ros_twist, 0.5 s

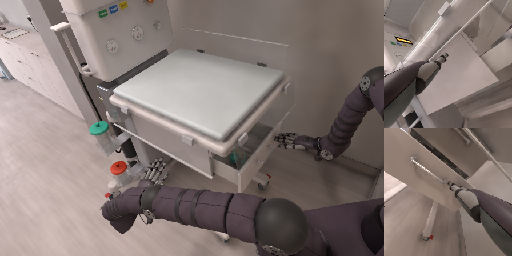R 629 -131 625, 21 17 -96, 76 59 27, 30, tips 61 119 83, 27 160 110, 4 168 118, -18 161 111, -41 136 96. L 551 541 667, 64 -43 -64, -54 35 -77, 30, tips 61 -119 83, 27 -157 113, 4 -171 116, -18 -161 111, -41 -134 100. Camera -196 342 1628, 76 1 -65, -10 -99 -13

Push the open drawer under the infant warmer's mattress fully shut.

right_twist: {linear: {x: 0.144, y: 0.141, z: -0.032}, angular: {x: 0.18, y: -0.22, z: 0.00}}
right_gripper: {position: 0.032}
right_thumb: {thumb_x: 0.000, thumb_y: 0.000, thumb_z: 0.000}
right_index: {index_x: 0.000, index_y: 0.000, index_z: 0.000}
right_middle: {middle_x: 0.002, middle_y: 0.001, middle_z: -0.002}
right_ring: {ring_x: 0.000, ring_y: 0.000, ring_z: 0.000}
right_little: {little_x: 0.000, little_y: 0.000, little_z: 0.000}
left_twist: {linear: {x: 0.088, y: -0.084, z: 0.008}, angular: {x: -0.05, y: -0.09, z: 0.00}}
left_gripper: {position: 0.031}
left_thumb: {thumb_x: 0.000, thumb_y: 0.000, thumb_z: 0.000}
left_index: {index_x: 0.000, index_y: 0.000, index_z: 0.000}
left_middle: {middle_x: 0.000, middle_y: 0.000, middle_z: 0.000}
left_ring: {ring_x: 0.000, ring_y: 0.000, ring_z: 0.000}
left_little: {little_x: 0.000, little_y: 0.000, little_z: 0.000}
